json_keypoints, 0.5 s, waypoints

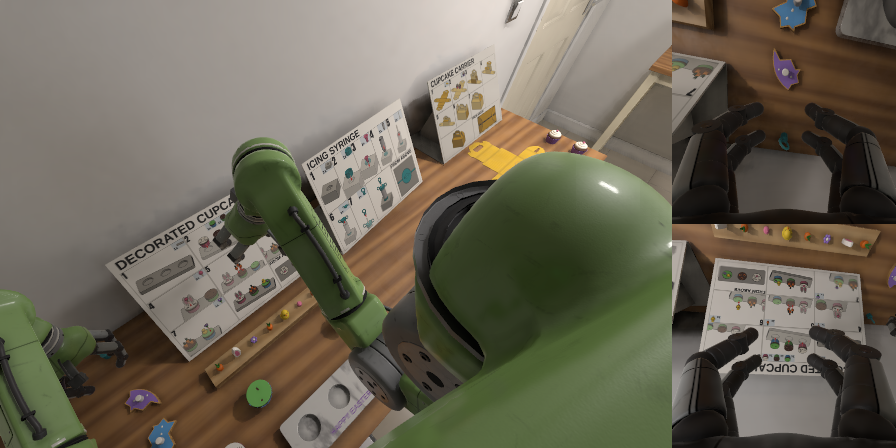R 473 -170 297, 42 6 -91, -13 99 0, 56, tips 18 -36 147, 18 36 147, -18 36 147, -18 -36 147. L 525 187 127, -2 -1 -100, -16 99 0, 45, tips 19 31 147, 18 -31 147, -18 -30 147, -18 30 147. Base. Camera 88 -51 804, 46 -42 -79, -67 -74 0
{"right": {"points": [422.1, -177.2, 406.1, 477.7, -208.1, 297.5, 467.5, -132.7, 297.5], "thumb": [18.3, -36.0, 146.6], "index": [18.4, 36.1, 146.7], "middle": [-18.4, 36.0, 146.6], "ring": [-18.4, -36.0, 146.8]}, "left": {"points": [526.6, 188.0, 247.1, 519.5, 219.6, 127.0, 529.7, 155.1, 127.2], "thumb": [18.9, 30.6, 147.1], "index": [18.4, -30.7, 146.5], "middle": [-18.4, -30.3, 146.7], "ring": [-18.4, 30.4, 146.7]}, "base": [0.0, 0.0, 0.000]}

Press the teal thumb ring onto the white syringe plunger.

{"right": {"points": [422.6, -177.2, 405.7, 478.3, -208.1, 297.0, 468.1, -132.6, 297.1], "thumb": [18.3, -35.9, 146.4], "index": [18.4, 36.3, 147.0], "middle": [-18.4, 36.4, 146.7], "ring": [-18.4, -36.8, 146.2]}, "left": {"points": [605.0, 202.0, 202.8, 597.0, 233.4, 82.7, 614.5, 170.2, 82.9], "index": [18.4, -31.1, 146.6], "middle": [-18.4, -30.6, 146.8], "ring": [-18.4, 30.8, 146.8]}, "base": [0.1, 0.0, 0.000]}
